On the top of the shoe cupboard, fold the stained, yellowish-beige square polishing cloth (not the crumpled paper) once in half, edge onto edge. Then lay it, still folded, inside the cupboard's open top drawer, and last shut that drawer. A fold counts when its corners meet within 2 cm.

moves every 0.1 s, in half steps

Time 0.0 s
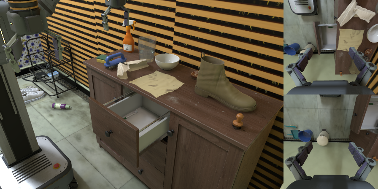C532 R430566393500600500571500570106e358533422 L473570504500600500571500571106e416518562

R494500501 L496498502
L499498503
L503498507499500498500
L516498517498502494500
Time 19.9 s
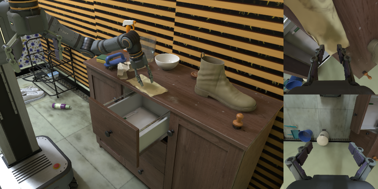C532 R430566393500600500571500570106e358534422 L508634497531595507595469508040e429606542

L519500489513544514500
L519500489511544515500
L519502488510544513500
L521502489510544513500
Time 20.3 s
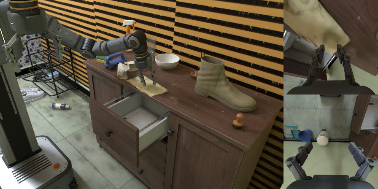C532 R430566393500600500571500570106e358534422 L511635495524597506596477483040e432605534

L519502489508544514500
L521500489508546514500
L519500489506546513500
L521500489506546513500
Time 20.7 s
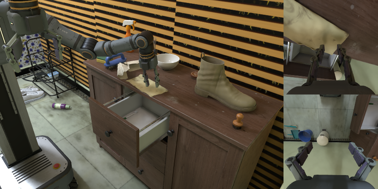C532 R430566393500600500571500570106e358534422 L515635494517598505590486458040e434602526

L519500489506546513500
L521500489506546513500
L521500489506546513500
L521500489503544512500
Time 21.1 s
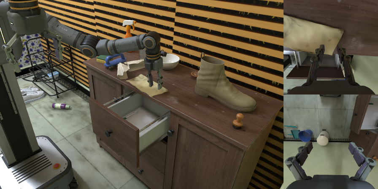C532 R430566393500600500571500570106e358534422 L519636492510599505577495437040e438596518

L519500489503544512500
L516500491502538510500
L509500492501530506500
L504498494500518504500
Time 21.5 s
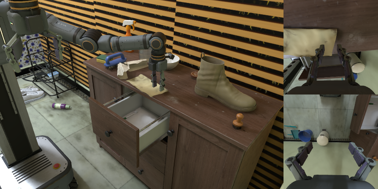C532 R431566393500600500571500570106e358534422 L522637490505600504563500422040e441587511

hold
L498496501500504500500
hold
hold
L494496501
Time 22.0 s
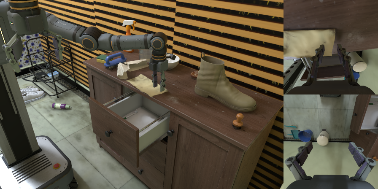C532 R430566393500600500571500570106e358534422 L523637490504600504560500420040e441584510

hold
hold
hold
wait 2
L492496501
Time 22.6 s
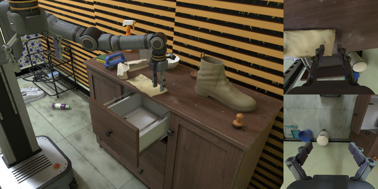C532 R430566393500600500571500570106e358534422 L523637490505600504561500420040e441584510

hold
hold
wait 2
L493504503
L490518507
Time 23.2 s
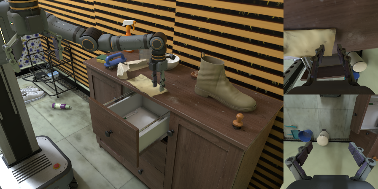C532 R430566393500600500571500570106e358534422 L522637490505600504561500420040e441585510

L490530507
L492534506
L493530503
L494520501
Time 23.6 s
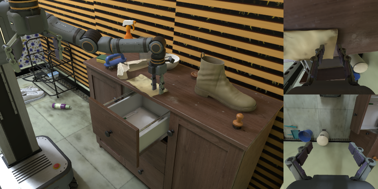C532 R430566393500600500571500570106e358534422 L522642491504600504561500420040e440588511

L494512501
L494506501
L496504500499500498490
L497504499
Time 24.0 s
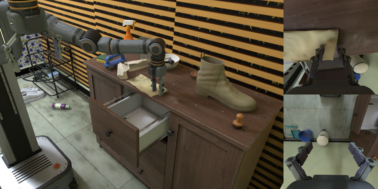C532 R430565393500600500571500570106e358534422 L522644491505600504561500420040e440588511

L498504496500498500480
hold
L499504494499500498490
L499504494499500498490
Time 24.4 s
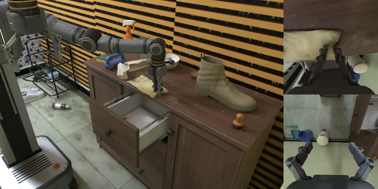C532 R430566393500600500571500570106e358534422 L522644490505600504561500421020e441586510

L501504493499500498490
L499504494500500500493
L499502494500500500495
hold
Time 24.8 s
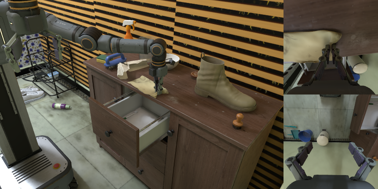C532 R430566393500600500571500570106e358534422 L523644489505600504561500421005e441583509

hold
L496504500
hold
L494504501499500498490
